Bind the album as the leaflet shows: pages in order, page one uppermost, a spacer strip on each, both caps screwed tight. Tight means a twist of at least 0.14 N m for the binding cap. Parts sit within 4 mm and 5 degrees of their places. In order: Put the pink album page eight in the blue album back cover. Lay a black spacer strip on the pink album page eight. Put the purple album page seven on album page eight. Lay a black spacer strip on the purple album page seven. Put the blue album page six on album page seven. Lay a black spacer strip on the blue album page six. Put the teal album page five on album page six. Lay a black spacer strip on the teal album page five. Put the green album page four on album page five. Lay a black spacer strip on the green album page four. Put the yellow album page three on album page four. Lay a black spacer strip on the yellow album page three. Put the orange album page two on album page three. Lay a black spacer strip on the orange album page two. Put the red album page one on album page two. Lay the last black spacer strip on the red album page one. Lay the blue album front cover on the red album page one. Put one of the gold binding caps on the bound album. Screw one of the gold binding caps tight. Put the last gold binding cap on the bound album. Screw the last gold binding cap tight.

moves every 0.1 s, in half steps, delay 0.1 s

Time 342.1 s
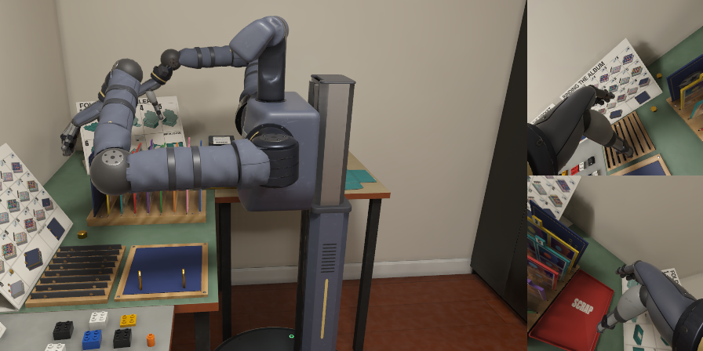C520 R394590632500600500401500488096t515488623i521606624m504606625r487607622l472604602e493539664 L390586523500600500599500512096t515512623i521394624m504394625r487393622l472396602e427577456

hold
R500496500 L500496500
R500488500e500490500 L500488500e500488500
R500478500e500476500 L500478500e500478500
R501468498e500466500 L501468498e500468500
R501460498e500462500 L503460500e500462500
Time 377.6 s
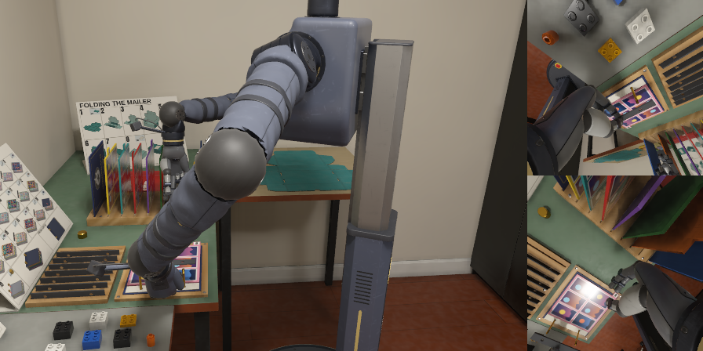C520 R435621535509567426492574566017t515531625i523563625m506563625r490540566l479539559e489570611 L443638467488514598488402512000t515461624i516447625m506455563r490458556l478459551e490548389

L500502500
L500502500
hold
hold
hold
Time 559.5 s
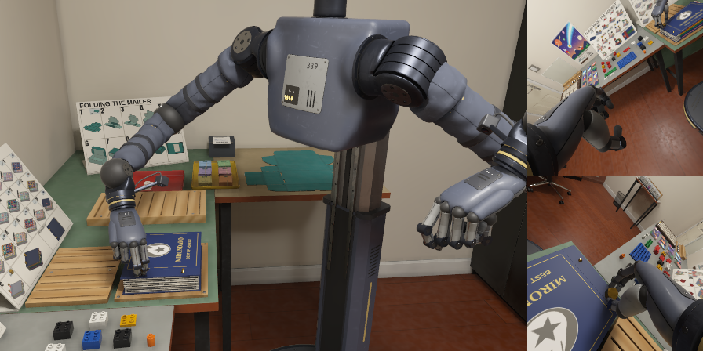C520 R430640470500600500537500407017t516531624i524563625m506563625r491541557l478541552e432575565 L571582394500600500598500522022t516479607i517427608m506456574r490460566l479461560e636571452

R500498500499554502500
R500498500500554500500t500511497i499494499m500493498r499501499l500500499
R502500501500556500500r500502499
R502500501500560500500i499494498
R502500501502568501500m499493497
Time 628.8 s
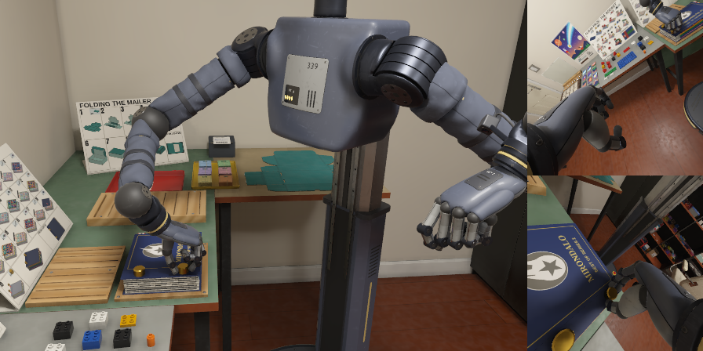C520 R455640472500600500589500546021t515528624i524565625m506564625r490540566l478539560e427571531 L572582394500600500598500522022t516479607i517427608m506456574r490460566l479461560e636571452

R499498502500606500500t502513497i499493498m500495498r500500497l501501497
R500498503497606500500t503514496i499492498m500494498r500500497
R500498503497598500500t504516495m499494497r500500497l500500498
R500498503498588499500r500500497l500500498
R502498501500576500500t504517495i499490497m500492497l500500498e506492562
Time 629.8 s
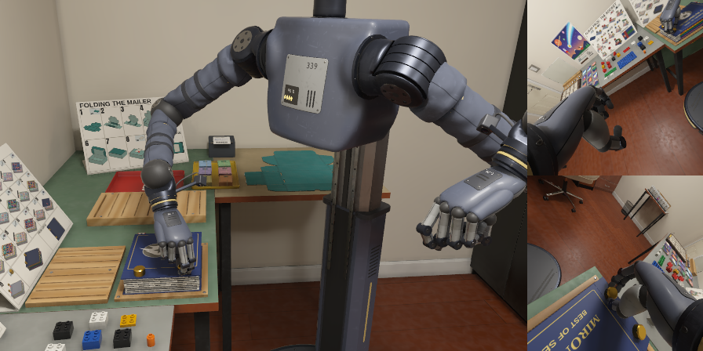C520 R455640472500600500545500411016t514531624i524564625m507562624r490541558l478541553e430572568 L571582394500600500598500521022t516479607i517427608m506456574r490460566l479461560e636571452

R503498500500558500500
R504498501499562502500t505518494r499501499
R506498499500570503500
R504498498502582501500
R504498498500594500500
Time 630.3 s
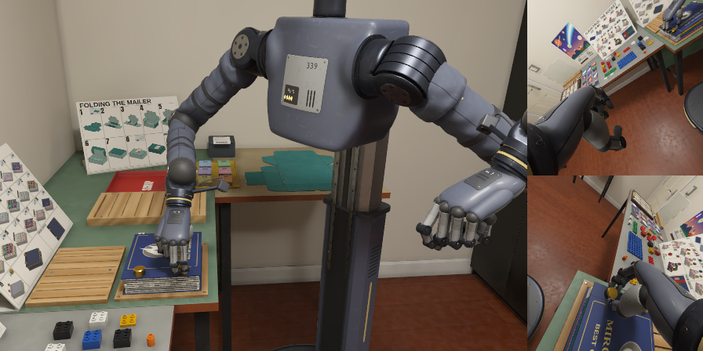C520 R455640472500600500489500401016t514531624i524563625m506561624r490542556l478542551e442582575 L571582394500600500598500521022t516479607i517427608m506456574r490460566l479461560e636571452

R504498498499604502500
R505496496500610503500
R504496495502614501500e624570418
R504496495502590501500
R504496495502542501500
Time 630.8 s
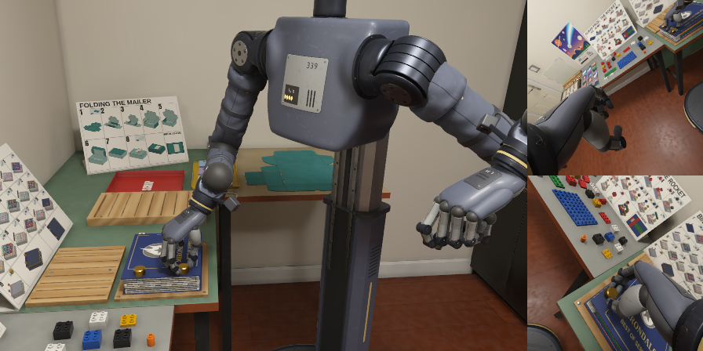C520 R455640473501600500411501454016t514530624i524563625m506560624r490542556l478542551e473602565 L571581394500600500598500521022t516479607i517427608m506456574r490460566l479461560e636571452

R502496497502510501500
hold
hold
R501498496500498500500t502509498i499495499m500497499
R501498496500494500500t499500500i500499500m500500501
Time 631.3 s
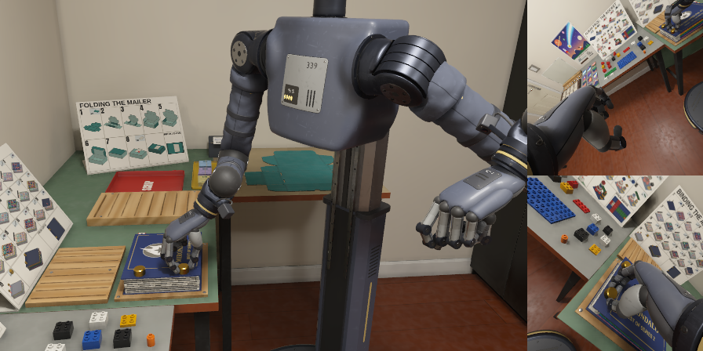C520 R455640473500600500404500471016t515531624i524563625m506561624r490542556l478542551e478605560 L571581394500600500598500521022t516479607i517427608m506456574r490460566l479461560e636571452

R501498496500492500500t500499500i500502500m500502500
R501498496500486500500t500498500i500503500m500503500
R501498498500460500500t501497500i500504500m500504500
R500500500500432500500t501493500i500507500m500508500r500499502l500499501e428466553
R499500502500410500500t501493500m500508500r500498506l501497503
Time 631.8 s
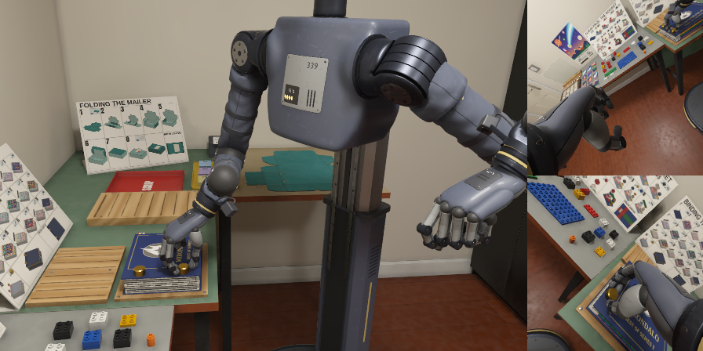C520 R455640472500600500410500456023t514527624i524567625m506565625r490542556l478542551e474603564 L572582394500600500598500522022t516479607i517427608m506456574r490460566l479461560e636571452

R499500502500396500500t501496500r500499505l501498505
R499500502498396499500
R499500502500402497500r500500502l500500502
R499500502501414498500r500500502l500500502
R499500502498426499500
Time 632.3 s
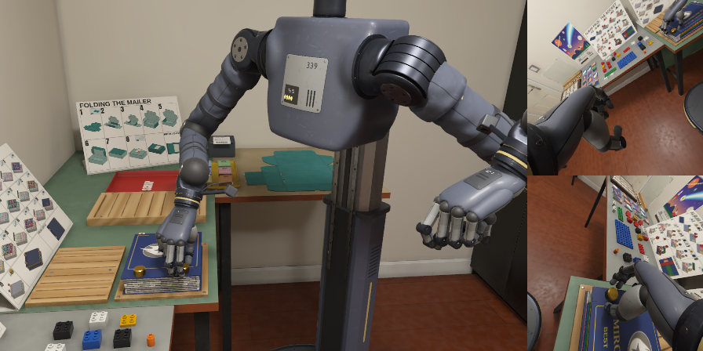C520 R455640472499600500480500402036t515521624i524572625m506572625r490541562l478539556e446585575 L571581394500600500598500522022t516479607i517427608m506456574r490460566l479461560e636571452

R499500502498434499500r500500502l501500502
R497500500500438497500r500500502
R497500500501442498500r500500502l501500502
R498500499500444500500
R501500498500442500500r500499501l500500501
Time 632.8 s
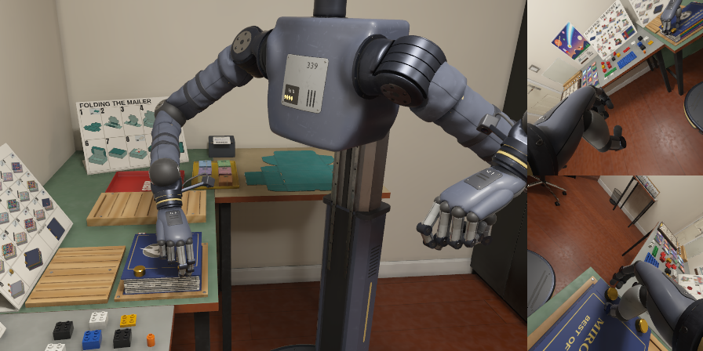C520 R455640472499600500541500409036t515521624i524572625m506572625r490541565l479539558e431572569 L571582394500600500598500522022t516479607i517427608m506456574r490460566l479461560e636571452

R500498500501438498500
R500498500501430498500
R498500499500424500500
R501500498500414500500
R501500498501404498500
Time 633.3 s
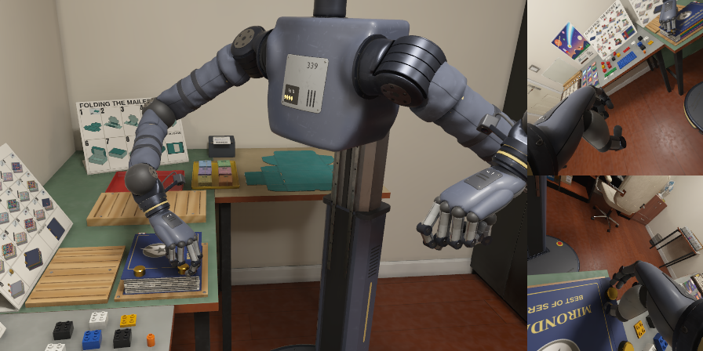C520 R455640472499600500587500450036t515521624i524572625m506572625r490540566l479539559e426570556 L571582394500600500598500522022t516479607i517427608m506456574r490460566l479461560e636571452

R501500498500396500500
R501500498500390500500e499490394
R500500497502388501500
R498500499502396501500
R500500500502434501500
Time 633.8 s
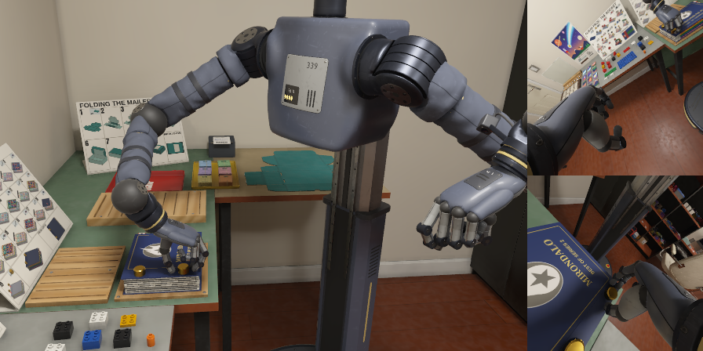C520 R455640472501600499589500545036t515521624i524572625m506572625r490540566l479539559e425569531 L571582394500600500598500522022t516479607i517427608m506456574r490460566l479461560e636571452

hold
hold
hold
hold
hold
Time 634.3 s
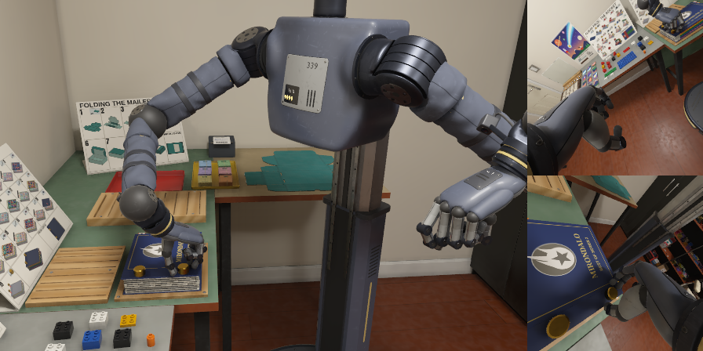C520 R455640472501600500573500569036t515521624i524572625m506572625r490540566l479539559e427568524 L571581394500600500598500521022t516479607i517427608m506456574r490460566l479461560e636571452

R500500500500502500500t500508500i500492500m501492500
R500500500500504500500t500502500i500499500m501499500
R502500501500506500500t500509498i499496499m500497499r500500499l500500499
R500500503500508500500t500504500i500495500m500495500r500500501l500500501
R499500502500510500500t500503500i500496500m500496500r500500501
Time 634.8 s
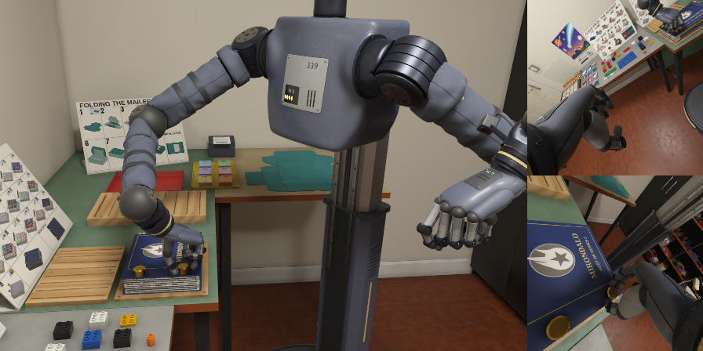C520 R455640472500600500574500567028t515526624i524569625m507569625r490540566l479539559e427568525 L571582394500600500598500522022t516479607i517427608m506456574r490460566l479461560e636571452

R500500500500516500500t500496501i500496501m500496501l501500501
R500500500500542500500t500501500i500499500m500499500
R498500499499568502500t501509498i499496499m500496499r500501498l500501498e491504556
R497500500499590502500t501515496i499493497m500494497r500500497l501500497
R499500502498604499500t501515495i499492497r500500497l501500497
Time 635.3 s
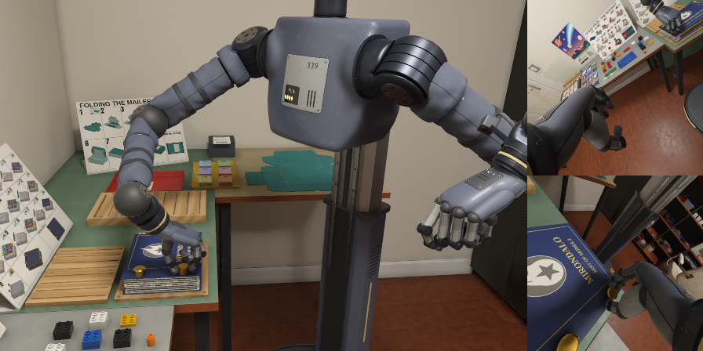C520 R455640472500600500592500539020t515529624i524565626m506564625r490540566l479539560e425569532 L572582394500600500598500522022t516479607i517427608m506456574r490460566l479461560e636571452

R500500503498608499500t503515495i499491497m499494497r500500497l501500497e499502602
R500498503500604500500t504516495r500500497
R500498503500592500500t504517495i498490497m499493497r500500497l500500498
R502498501497580500500m500493498r500500497l500500498
R502498501497572500500t505517495l500500498
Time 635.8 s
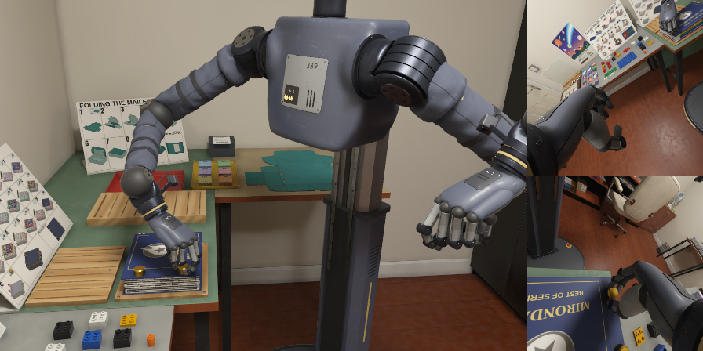C520 R455640472500600501585501448017t513531623i524563625m506562624r490540561l479539555e426570556 L571582394500600500598500522022t516479607i517427608m506456574r490460566l479461560e636571452

R502498501498564499500r500501497l500501498
R502498501500556500500
R503498500499554502500
R503498500499554502500r500501498l500501499
R504498501500556500500
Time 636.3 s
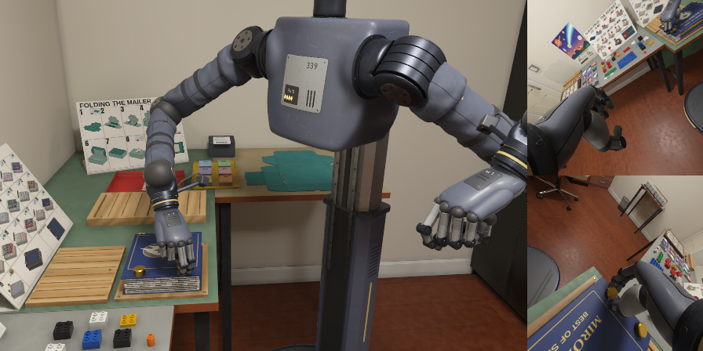C520 R455640472500600500541500409016t514531624i524563625m506562624r490541558l479540553e430571569 L571582394500600500598500522022t516479607i517427608m506456574r490460566l479461560e636571452

R504500501500560500500
R506500499500566503500r500502499l500501499
R506498499500576503500
R504498498500586500500
R504498498500598500500
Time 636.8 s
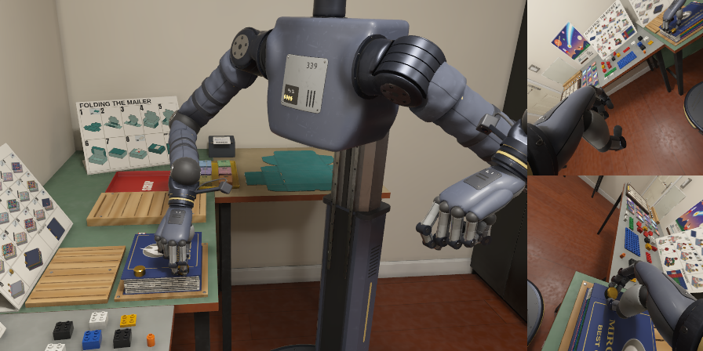C520 R455640472500600500481500402016t514531624i524563625m506562624r490543556l478542551e443583575 L571581394500600500598500521022t516479607i517427608m506456574r490460566l479461560e636571452

R505498496500608503500
R504498495500614503500e619578431
R504498495502608501500
R504498495502568501500
R502498497
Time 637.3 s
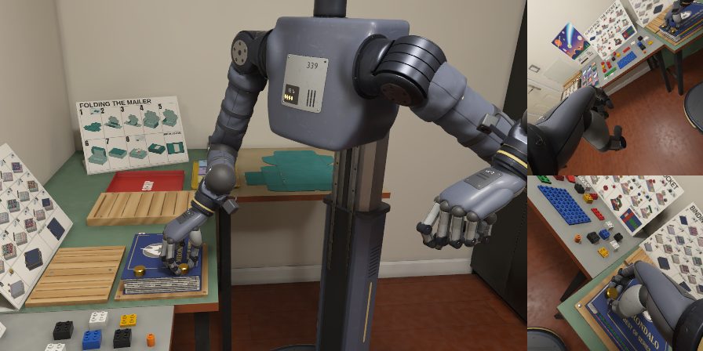C520 R455640473500600499408500462016t514531624i524563625m506561624r490543556l478542551e472603563 L572581394500600500598500521022t516479607i517427608m506456574r490460566l479461560e636571452

hold
Rt506518494
Rt505514496i499493498m500495498
R501498496502498501500t501505499i500498499m500499499
R501498496500494500500t499499500i500501500m500501500
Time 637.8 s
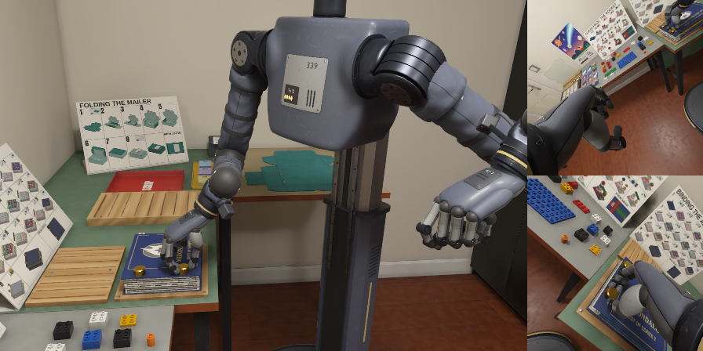C520 R455640473500600500404500471017t514531624i524563625m506561624r490543556l478542551e476604560 L571581394500600500598500522022t516479607i517427608m506456574r490460566l479461560e636571452

R501498496500492500500t500498500i500502500m500502500
R502500497500486500500t500497500i500503500m500503500
R501500498500460500500t500497500i500504500m500504500
R499500502500432500500t501494500i500506500m500509500r500498504l501498504e427464550
R498500503500410500500l500499503
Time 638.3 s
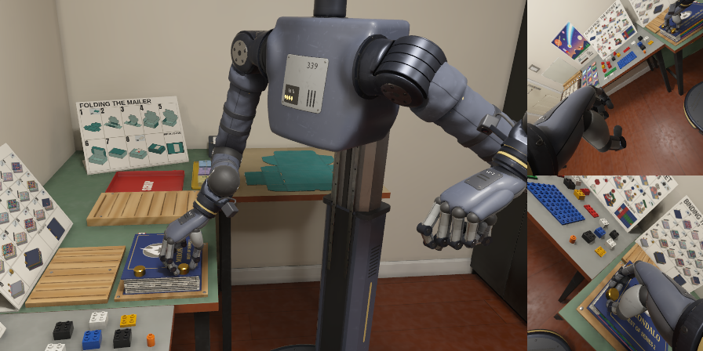C520 R456640472500600500410500456024t513527624i524567625m506566625r490543556l478542551e472602564 L572582394500600500598500522022t516479607i517427608m506456574r490460566l479461560e636571452

R498500503501398498500t502496500i500503500m500504500r500498507l501498505
R499498502501398498500r500500504l500499503
R498498499500404500500r500500504l500500503e398418516
R498498499498416499500l500500502
R497500500500426497500r500500502
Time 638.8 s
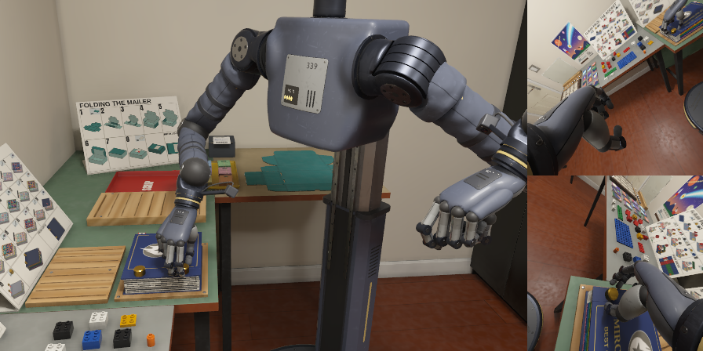C520 R455640472499600501478501402035t515521624i524572625m506572625r490541563l478540557e444584574 L571581394500600500598500522022t516479607i517427608m506456574r490460566l479461560e636571452

R497500500498434499500i500501500l500500501
R497498500498440499500r500499501l500500501
R499498502501444498500r500499501
R498500499501446498500
R500500497498446499500l501499501
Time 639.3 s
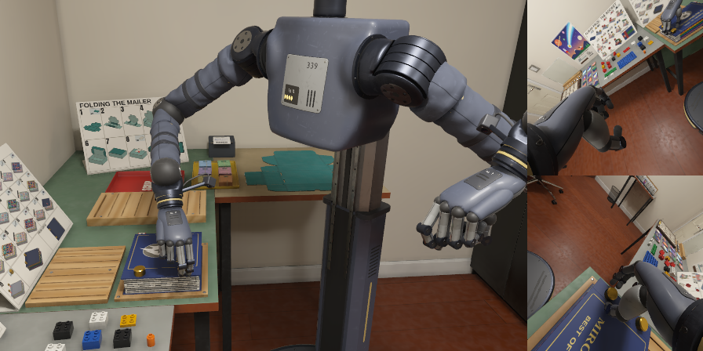C520 R455640472499600500538500408036t515521624i524572625m506572625r490540565l478540559e430571569 L571582394500600500598500522022t516479607i517427608m506456574r490460566l479461560e636571452

R500500500500442500500
R500500500500438500500
R500500497501438498500
R498500499501460498500
R500498500500484500500
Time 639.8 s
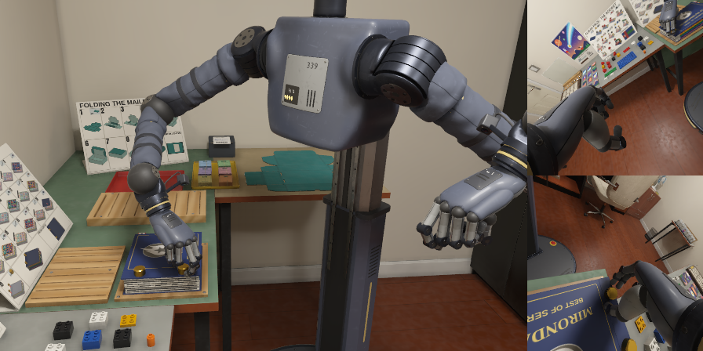C520 R455640472500600500581500442036t515521624i524573625m506572625r490540566l479539560e425568558 L571582394500600500598500522022t516479607i517427608m506456574r490460566l479461560e636571452

hold
hold
hold
hold
R498502499
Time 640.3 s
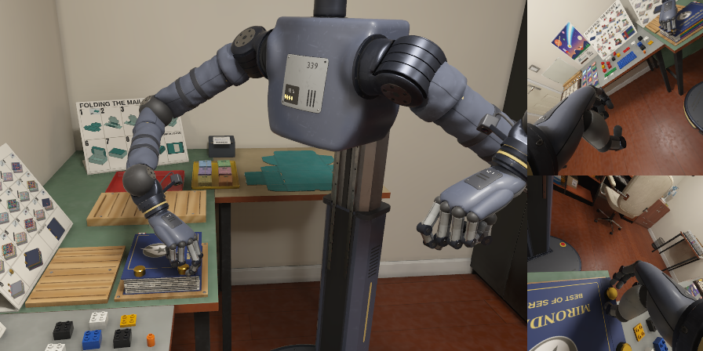C520 R455640472500600500585500448036t515521624i524573625m506572625r490540566l479539560e425568556 L572582394500600500598500522022t516479607i517427608m506456574r490460566l479461560e636571452

R499502502
hold
hold
hold
R500500500500502500500t500503500i500497500m500497500
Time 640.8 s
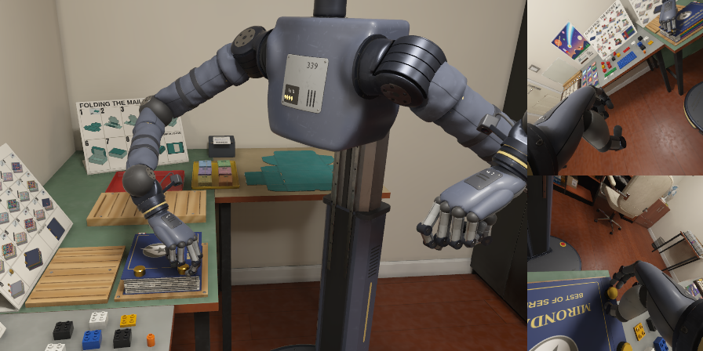C520 R455640472500600500585500448036t515521624i524573625m506572625r490540566l479539560e425568556 L571582394500600500598500522022t516479607i517427608m506456574r490460566l479461560e636571452

R500500500500504500500t500511500i500489500m500489500
R500500500500504500500
R500500500500504500500t500503500i499499500m500499500
R499500502500504500500t501513496i499495498m500496498r500500498l500501498
R499500502500508500500t503526490i498488496m500490495r500500497l500500497
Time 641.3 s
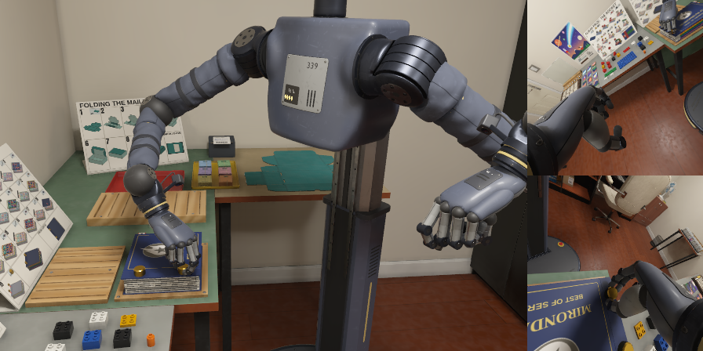C520 R455640472500600500583500445021t515529624i524566625m506565625r490540566l479539560e425568557 L572582394500600500598500522022t516479607i517427608m506456574r490460566l479461560e636571452

R500500500500524500500t504532486i498483494m499485493l501500497
R500498500500542500500t504529487r500500497l501500497
R502498501500552500500t505531486i497482494m499485494r500500497
R502498501499554502500l500500498
R503498500499550502500r499500497l500500498
